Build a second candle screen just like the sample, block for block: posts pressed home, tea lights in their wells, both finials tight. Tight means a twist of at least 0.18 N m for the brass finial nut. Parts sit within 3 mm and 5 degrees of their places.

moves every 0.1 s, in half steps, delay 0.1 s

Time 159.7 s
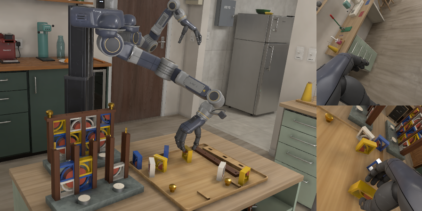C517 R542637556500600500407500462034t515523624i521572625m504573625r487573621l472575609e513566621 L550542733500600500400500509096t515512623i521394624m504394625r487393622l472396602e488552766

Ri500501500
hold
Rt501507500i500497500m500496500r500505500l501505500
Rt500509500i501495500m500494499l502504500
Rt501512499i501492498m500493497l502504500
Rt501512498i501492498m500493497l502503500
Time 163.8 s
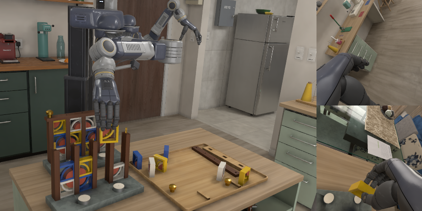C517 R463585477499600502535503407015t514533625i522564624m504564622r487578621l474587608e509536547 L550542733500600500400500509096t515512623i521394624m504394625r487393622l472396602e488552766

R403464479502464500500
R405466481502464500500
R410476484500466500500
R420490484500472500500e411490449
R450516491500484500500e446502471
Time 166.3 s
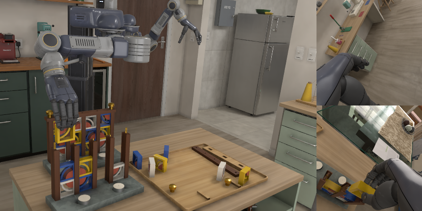C517 R436586471494600506563508423015t514533625i522564624m504564622r487578621l474587608e482534526 L550542732500600500400500509096t515512623i521394624m504394625r487393622l472396602e488552766

R498508500
R498508500
R498508500
R496508503
R496508503
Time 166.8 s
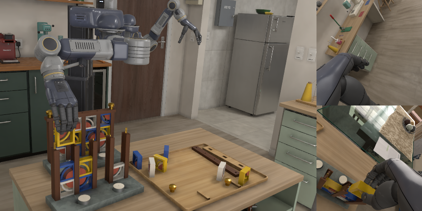C517 R436589471494600506563508423015t514533625i522564624m504564622r487578621l474587608e482536526 L550542732500600500400500509096t515512623i521394624m504394625r487393622l472396602e488552766

R498508502
R498508502
R498508500
R498508500
R498508500
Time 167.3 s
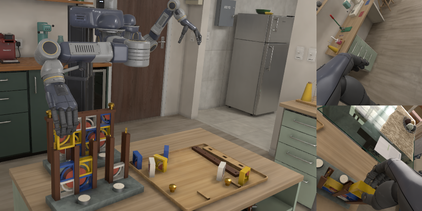C517 R436592471494600506563508423015t514533625i522564624m504564622r487578621l474587608e482538526 L550542732500600500400500509096t515512623i521394624m504394625r487393622l472396602e488552766

R498506502
hold
hold
R498500500
R498514500
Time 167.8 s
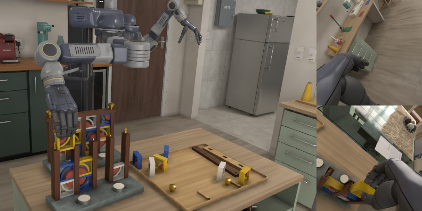C517 R436593471494600506563508423015t514533625i522564624m504564622r487578621l474587608e482538526 L550542732500600500400500509096t515512623i521394624m504394625r487393622l472396602e488552766

R498530500e500508500
R498538500
R498540502
R498534502
R500522500498500500500
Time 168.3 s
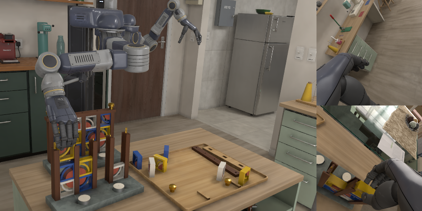C517 R436602471495600506563508423015t514533625i522564624m504564622r487578621l474587608e482543526 L550542732500600500400500509096t515512623i521394624m504394625r487393622l472396602e488552766

R498510500
hold
R498498502
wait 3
Rt500507498i500497499m500497499
Rt500499500i500499500m500499500
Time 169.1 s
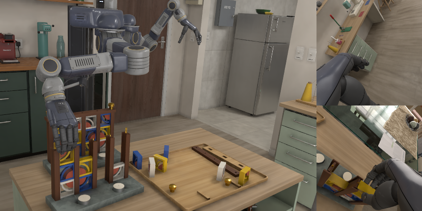C517 R436604471494600505563508423015t514533625i522564624m503564622r487578621l474587608e482544526 L550542732500600500400500509096t515512623i521394624m504394625r487393622l472396602e488552766

Rt500498500i500502500m500501500r500502500l500501500
Rt500498500i500503500m500503500r500503500l500503500
Rt500497500i500504500m500504500r500505500l500504500
Rt500489500i500509501m500509501r500508500l500506499
Rt500487499i499511501m500511501r500508500l500505498
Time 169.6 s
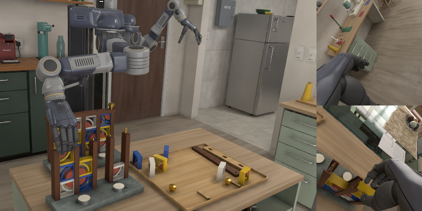C517 R436604471494600505563508423023t514529625i522567624m503567623r487582621l473591608e482544526 L550542732500600500400500509096t515512623i521394624m504394625r487393622l472396602e488552766

Rt501489499i499508501m500508502r500504500l500502499
Ri499503501m501503502r500499500l499498501
Rt501498500r500495500l499498501
Rr500493500l499496501
Rr500493500l500495500
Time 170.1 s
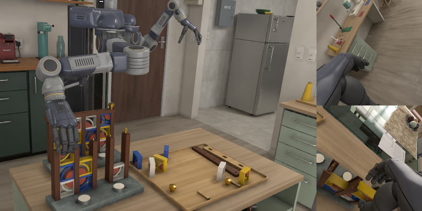C517 R436604471494600505563508423044t515517624i521576626m504576625r487583621l473590609e482544526 L550542732500600500400500509096t515512623i521394624m504394625r487393622l472396602e488552766

R498486500m500501500r500493500l500494500
R498464500r500496500l500494500
R511452502500496500500l500494500e509472503
R535456502500490498500e522474510
R563472501500482498500e536482518
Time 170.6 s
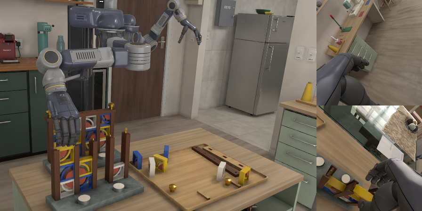C517 R440595471495600505566507425044t515517624i521576626m504577625r487577621l473580609e485539527 L550542732500600500400500509096t515512623i521394624m504394625r487393622l472396602e488552766

R586498501500476498500e545496526
R600514500500472498500e550504532
R604520502500472498500
R603520506500472498500
R600520514497470496500e543506535
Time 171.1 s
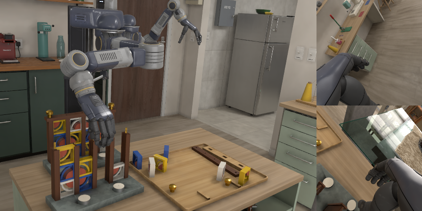C517 R467598472495600503583506444044t515517624i521576626m504577625r487577621l473579609e497541536 L550542732500600500400500509096t515512623i521394624m504394625r487393622l472396602e488552766

R596520527497468496500
R589520543499466496500
R578522559499466496500
R568522573499466496500e544508553
R554522586500466498500e540506554
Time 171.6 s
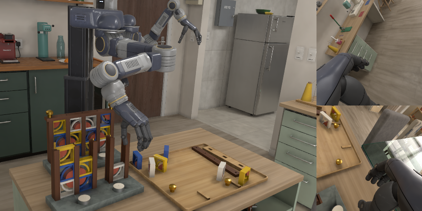C517 R489604483497600500595503470044t515517624i521576626m504577625r487577621l473579609e507543545 L550542732500600500400500509096t515512623i521394624m504394625r487393622l472396602e488552766

R539520593502468498500
R528520597502472498500
R524520599502472498500e532518563
R523528593502474498500e527516562
R521542584502478498500e521522557
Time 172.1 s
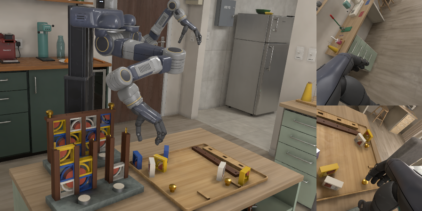C517 R499610509499600499600501499044t515517624i521576626m504577625r487577621l473579609e517547562 L550542733500600500400500509096t515512623i521394624m504394625r487393622l472396602e488552766

R516554564502482498500e512528545
R510564543502486500500e503532528
R504566524502492500500e499532514
R502556510e495528505
R500538502e496518503
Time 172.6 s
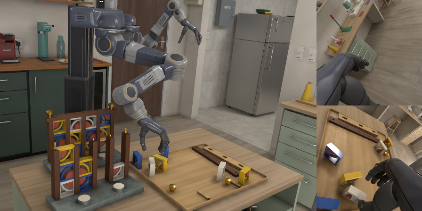C517 R503626523500600500599500512044t515517624i521576626m504577625r487577621l473579609e520555573 L550542733500600500400500509096t515512623i521394624m504394625r487393622l472396602e488552766

R498516500
hold
hold
R498518498t500501500i500499500m500499500r500496500l500496500
R495536497498500498500t500506499i500496499m500498499
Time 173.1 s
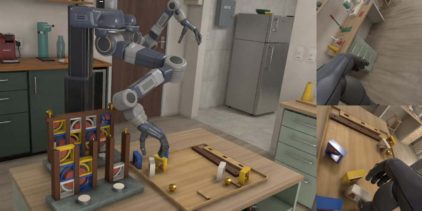C517 R503631523500600500599500512044t515517624i521576626m504577625r487577621l473578609e519558573 L550542733500600500400500509096t515512623i521394624m504394625r487393622l472396602e488552766

R495536497t500503500i500496500m500496500r500497500l500497500
R498528498t500504500m500498500r500498500l500499500
Rt500509499i500495500m500497500r500499500
R498504500t500502500i500499500m500499500
R498500500t500499500i500501500
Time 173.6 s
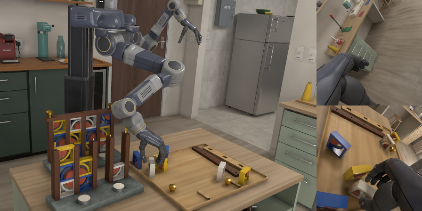C517 R502637523500600500599500512030t515526624i521570625m504573625r487573621l473575609e517562572 L550542733500600500400500509096t515512623i521394624m504394625r487393622l472396602e488552766

hold
Rt501507501i500497501m500496501r500505500l501504500
Rt500510500i501492499m499494499l502504500
Rt501511499m500493498r500505500l502504500
Rt501514497i501492498m500493497l502503500
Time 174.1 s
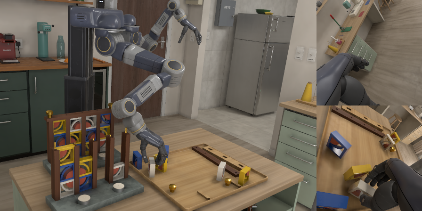C517 R502637523500600499599500512020t516531624i522565625m504567625r487577621l474579609e517562572 L550542733500600500400500509096t515512623i521394624m504394625r487393622l472396602e488552766

Rt502513497i500493498m500493497l501503500
Rt501514497i500493498m500493497l500503500
Rt501514496m500493497l500503500
Rt500514496l500503500
Rt499514496i499493498l500503500
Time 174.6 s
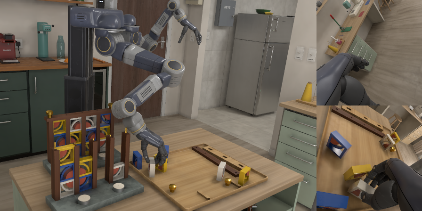C517 R502637523500600499599500512015t516534624i523565625m504565623r487579621l475584609e517562572 L550542733500600500400500509096t515512623i521394624m504394625r487393622l472396602e488552766

Rl499503499
Rl499504499
hold
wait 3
R500500498
hold
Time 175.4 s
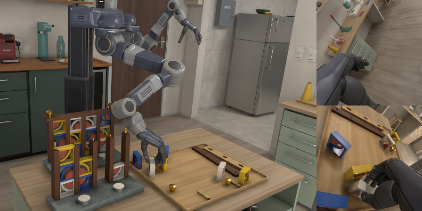C517 R502637523500600500599500512015t516534625i523565625m504565623r487579621l473588608e517562572 L550542733500600500400500509096t515512623i521394624m504394625r487393622l472396602e488552766

R498500498
hold
hold
R498476498e506480497
R497452496
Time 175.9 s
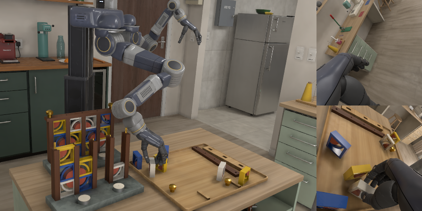C517 R502637523500600500599500512015t515534625i523565625m504565623r487579621l473588608e517562572 L550542733500600500400500509096t515512623i521394624m504394625r487393622l472396602e488552766

R498438490500502500500
R497432484500504500500
R493430473502508500500e503462481
R491432459502514500500e499460472
R487438441500518500500e494462465
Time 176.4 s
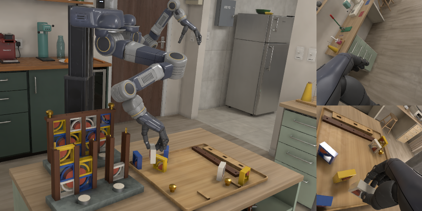C517 R502619518500600500600500507015t515534625i523565625m504565623r487579621l473588608e519553570 L550542733500600500400500509096t515512623i521394624m504394625r487393622l472396602e488552766

R485446428500522500500e486470456
R483454418500524500500e481472451
R478458413500528502500e477474449
R472456412500530500500e472476448
R464456415498532500500e471472450
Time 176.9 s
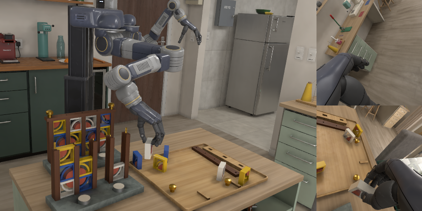C517 R498605496499600500599501484015t515534625i523565625m504565623r487579621l473588608e515544557 L550542733500600500400500509096t515512623i521394624m504394625r487393622l472396602e488552766

R450454428498534500500
R439450442500534500500
R425452459500534500500
R416454475498534500500e472476468
R409456492500532502500e475474474
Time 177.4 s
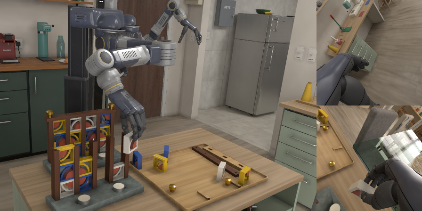C517 R479592478499600501587501450015t515534625i523565625m504565623r487579621l473588608e505536543 L550542732500600500400500509096t515512623i521394624m504394625r487393622l472396602e488552766

R407456503500530502500e475480476
R406460509500530500500e471480475
R406462511500528500500e469482473
R411474512500526500500e467488473
R421490510500524500500e467494475
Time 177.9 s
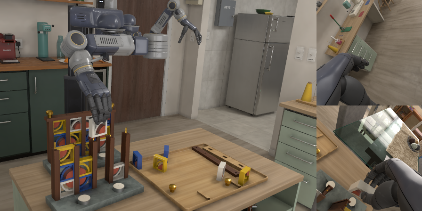C517 R454582480499600501570501428015t515534625i523565625m504565623r487579621l473588608e496531535 L550542733500600500400500509096t515512623i521394624m504394625r487393622l472396602e488552766

R450516505500514502500e481508485
R482532501500504502500
R498526502
hold
hold
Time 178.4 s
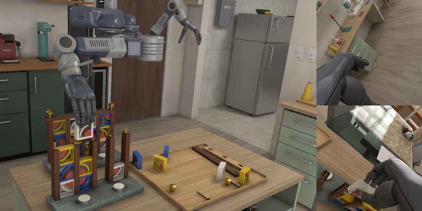C517 R448586480499600501565502424015t515534625i523565625m504565623r487579621l473588608e494533533 L550542732500600500400500509096t515512623i521394624m504394625r487393622l472396602e488552766

hold
hold
hold
R498502500502500500500
R498506502502502500500
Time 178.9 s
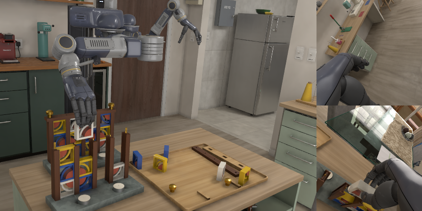C517 R448586481499600502565502424015t515534625i523565625m504565623r487579621l473588608e494533533 L550542732500600500400500509096t515512623i521394624m504394625r487393622l472396602e488552766

R499508504504504501500
R501508504
R498508502
R498510502
R498510500
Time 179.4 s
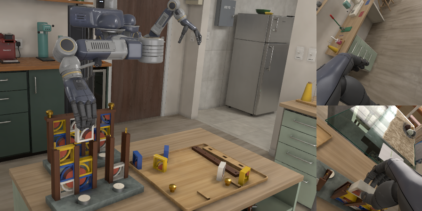C517 R448589481498600504564504423015t515534625i523565625m504565623r487579621l473588608e494535533 L550542732500600500400500509096t515512623i521394624m504394625r487393622l472396602e488552766

R498508500
R496508501
R496510503
R498510502
R500506500
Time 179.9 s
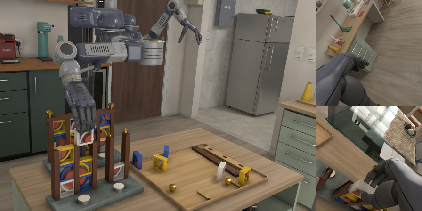C517 R448592481498600504564504423015t515534625i523565625m504565623r487579621l473588608e494537533 L550542732500600500400500509096t515512623i521394624m504394625r487393622l472396602e488552766

hold
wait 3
R496498503
hold
hold
R498500502
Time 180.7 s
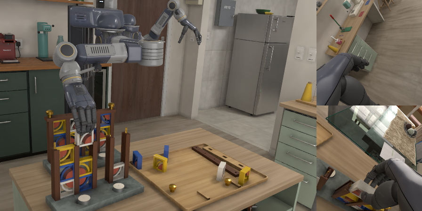C517 R448593481498600504564504423015t515534625i523565625m504565623r487579621l473588608e494537533 L550542732500600500400500509096t515512623i521394624m504394625r487393622l472396602e488552766

R498514500
R498530500e500510500
R498540500e502514502
R498540500e502520502
R498534500e502518502
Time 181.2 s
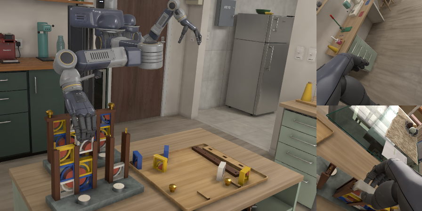C517 R448600481498600504564504423015t515534625i523565625m504565623r487579621l473588608e494539533 L550542732500600500400500509096t515512623i521394624m504394625r487393622l472396602e488552766

R498524502e498514500
R498510502e502504502
hold
hold
R498496500
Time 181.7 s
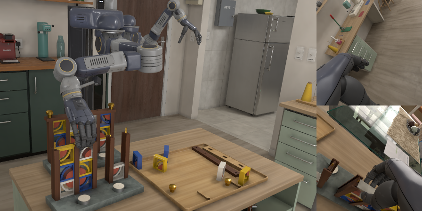C517 R448604481498600504564504423015t515534625i523565625m504565623r487579621l473588608e494542533 L550542732500600500400500509096t515512623i521394624m504394625r487393622l472396602e488552766

Rt500510497i500495499m500495498
Rt500504499i500498499m500498499
Rt500499500i500501500m500501500r500501500l500501500
Rt500498500i500502500m500502500r500503500l501500500
Rt500497500i500503500m500503500r500504500l500505499
Rt500496500i500504500m500504500r500505500l501502500
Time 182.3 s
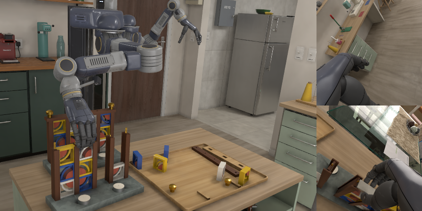C517 R448604481498600504564504423019t515532625i523567625m503567623r488580621l474589608e494542533 L550542732500600500400500509096t515512623i521394624m504394625r487393622l472396602e488552766

Rt500485499i499511500m500512501r500509500l500505499
R498500500i499508501m500509502r500506500l499503499
Rm500505501r500502500l499501500
Rt500496500i499501500r500497500l499498501
Rm501499500r500494500l500496502
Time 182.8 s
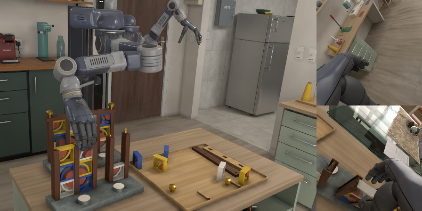C517 R448604481498600504564504423044t515517624i522576626m503576625r488587621l473593608e494542533 L550542732500600500400500509096t515512623i521394624m504394625r487393622l472396602e488552766

Rr500494500l499497501
R498496502r500493500l500494501
R498476502r500494500l500493500
R498452500l500496500
R502438500500498500500l500496500
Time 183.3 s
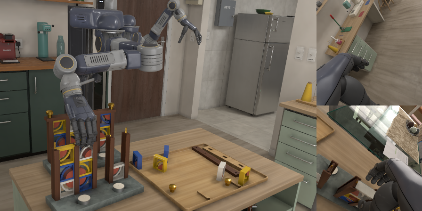C517 R448601481498600504564504423044t515517624i521576625m504576625r488578621l472585609e494541533 L550542732500600500400500509096t515512623i521394624m504394625r487393622l472396602e488552766

R511434502500494500500l500495500e509464506
R529440501500486500500e514464512
R549454499500476498500e517472515
R563482499500468498500
R571506499500464498500
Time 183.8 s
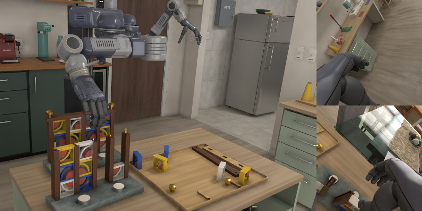C517 R458586481498600503576503435044t515517624i521576625m504576625r488577621l472579609e498533536 L550542733500600500400500509096t515512623i521394624m504394625r487393622l472396602e488552766

R571524499500464500500
R571532501500464500500e519516517
R569536502500464498500e517514515
R568536504500464498500e517518515
R567536508500464498500e515520516
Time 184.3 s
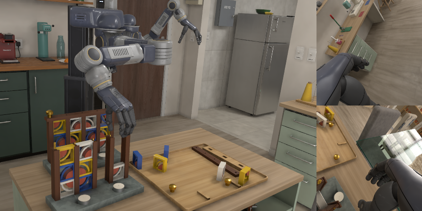C517 R478595482497600502594503466044t515517624i521576625m504576625r488577621l472579609e503538541 L550542733500600500400500509096t515512623i521394624m504394625r487393622l472396602e488552766

R561536513498464498500e518522519
R557536520498464498500e515520518
R551536525500464498500
R548534532500462498500
R543534537500462498500
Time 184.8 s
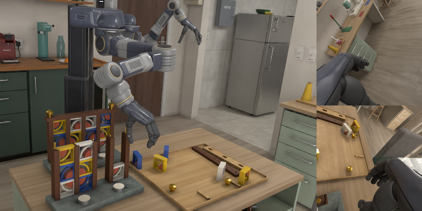C517 R493604487498600501600502497044t515517624i521576625m504576625r488577621l472579609e507543545 L550542733500600500400500509096t515512623i521394624m504394625r487393622l472396602e488552766

R538532542500464498500
R533534549502464498500e517520527
R528534554502464500500e518520529
R525534560500464500500e521524537
R520536565500464498500e522520541
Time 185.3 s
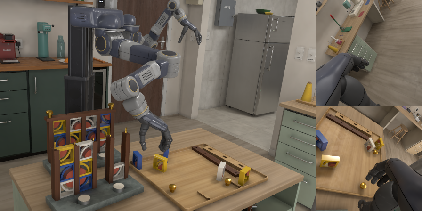C517 R504615502498600500594502535044t515517624i521576625m504576625r488577621l472579609e512551555 L550542733500600500400500509096t515512623i521394624m504394625r487393622l472396602e488552766

R517534570502464498500e521506539
R513534573502464500500e520510541
R513534573500464500500e519522551
R513536573500464500500e518524556
R513536571502464500500
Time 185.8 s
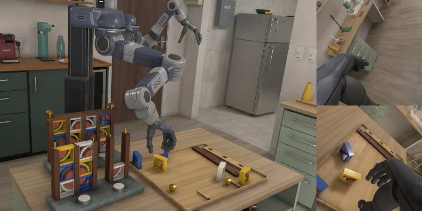C517 R508625522499600499576501565044t515517624i521576625m504576625r488577621l472579609e518555568 L550542733500600500400500509096t515512623i521394624m504394625r487393622l472396602e488552766

R513528559502470500500
R510520543502478498500
R502510524502488498500
R499502506
hold
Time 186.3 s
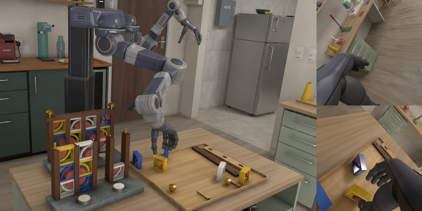C517 R510630532500600500563500578044t515517624i521576625m504576625r488577621l472579609e519560576 L550542733500600500400500509096t515512623i521394624m504394625r487393622l472396602e488552766

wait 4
R498500498
hold
hold
hold
R498518498t500501500r500496500l500496500
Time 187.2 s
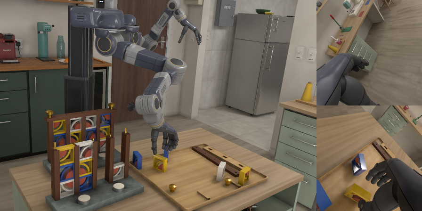C517 R510630532500600501563499578044t515517624i521576625m504576625r488577621l472579609e519560576 L550542733500600500400500509096t515512623i521394624m504394625r487393622l472396602e488552766

R498536498498498502500t500506499i500497500m500499500
R498538498t500503500m500497500r500497500e496512499
R500528500t500504500i500498500m500499500r500498500
R498514500t500509499i500495500m500497500r500499500
R498504500t500501500i500499500m499500500
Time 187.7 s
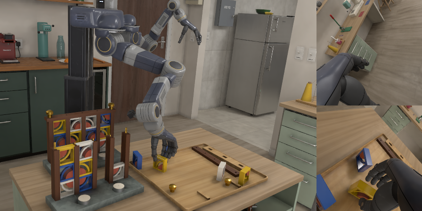C517 R510638532499600500562501578036t515523624i521573625m504574625r488573621l472575609e518563575 L550542733500600500400500509096t515512623i521394624m504394625r487393622l472396602e488552766

Rt500506499i500496500m500498500
Rt500495500i500501500
Rt501507501i500497501m500496501r500505500l501504500
Rt501509500i501494499m499496500l502504500
Ri501492499m500493498r500505500
Rt501512498i501492499m500493498l502503500
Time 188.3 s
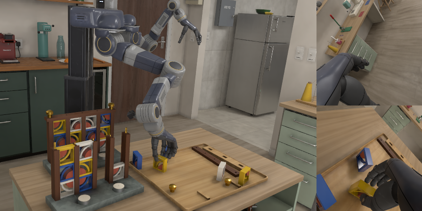C517 R510638532499600500562501578020t516532624i522566625m504568625r488577621l474579609e518563575 L550542733500600500400500509096t515512623i521394624m504394625r487393622l472396602e488552766

Rt501513497i500493498m500493497
Rt501514496i500493498m500493497l501503500
Rt500514496i500493498l500503500
Rt499514496
Rl500503500
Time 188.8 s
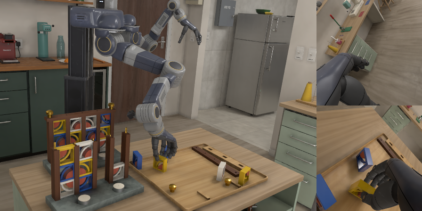C517 R510638532499600500562501578015t516535624i523565625m504565623r488579621l475584609e518563575 L550542733500600500400500509096t515512623i521394624m504394625r487393622l472396602e488552766

hold
Rl500503500
hold
hold
R499476496500502500500
R499452492500506500500
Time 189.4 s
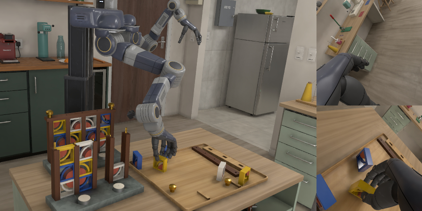C517 R510636531499600500563501578015t516534625i523565625m504565623r488579621l474587609e518562575 L550542733500600500400500509096t515512623i521394624m504394625r487393622l472396602e488552766

R499444474500518498500
R498448456500528500500
R498454445500534500500e497462460
R498460442500536500500e495460460
R500462443500536500500e494466465
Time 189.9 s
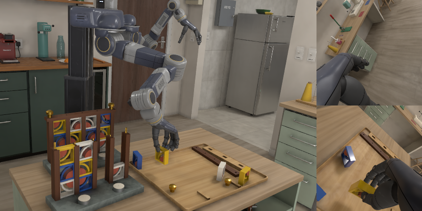C517 R511622520499600500581501559015t516534625i523565625m504565623r488579621l474587609e518553567 L550542733500600500400500509096t515512623i521394624m504394625r487393622l472396602e488552766

R500462443500534500500e492470467
R498460445500534500500e493468473
R497460448498536500500
R493460452498536500500
R488460457500536500500
